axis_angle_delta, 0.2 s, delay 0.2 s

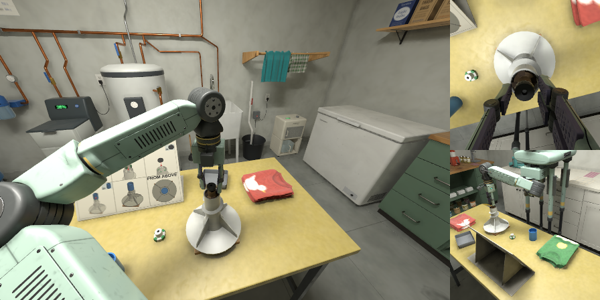R 592 -70 1035, -1 0 -100, -30 -95 0, 39. Base. Camera 243 -23 1368, 83 -22 -52, -25 -97 0

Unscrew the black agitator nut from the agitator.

position: 0.0 0.0 0.0; rotation: 0.00 -0.01 -1.00 53.3
base: 0.0 0.0 0.0
